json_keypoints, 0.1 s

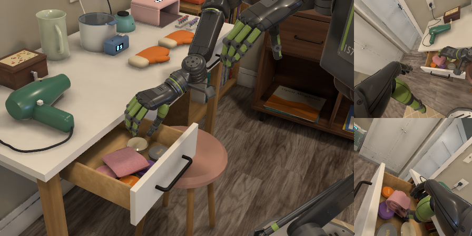R 547 -224 103, 40 14 -91, 85 32 42, 37, tips 15 21 124, 21 73 126, 4 73 125, -12 73 122, -28 75 109. L 359 -50 385, 0 0 -100, -100 0 0, 96, tips 15 12 123, 21 -106 124, 4 -106 125, -13 -107 122, -28 -104 102. Camera 728 600 706, -26 -79 -55, -96 28 5
{"right": {"points": [498.9, -241.0, 211.8, 522.9, -233.3, 91.1, 570.9, -215.1, 115.1], "thumb": [14.9, 21.0, 124.3], "index": [20.9, 72.6, 125.6], "middle": [4.3, 72.7, 125.2], "ring": [-12.3, 72.5, 121.9], "little": [-27.6, 75.0, 109.0]}, "left": {"points": [359.0, -50.0, 504.6, 301.0, -49.9, 384.5, 417.0, -49.7, 384.6], "thumb": [15.0, 12.0, 123.1], "index": [21.1, -105.6, 124.2], "middle": [3.9, -106.2, 125.3], "ring": [-12.6, -106.9, 121.5], "little": [-28.1, -104.4, 102.2]}}

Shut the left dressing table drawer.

{"right": {"points": [477.4, -240.4, 247.9, 512.3, -228.6, 130.3, 557.8, -211.4, 159.1], "thumb": [14.5, 20.6, 124.4], "index": [21.0, 72.6, 124.8], "middle": [3.8, 73.5, 125.5], "ring": [-12.3, 72.7, 122.0], "little": [-27.2, 74.6, 109.6]}, "left": {"points": [358.6, -50.1, 504.4, 300.7, -50.1, 384.3, 416.7, -50.0, 384.4]}}
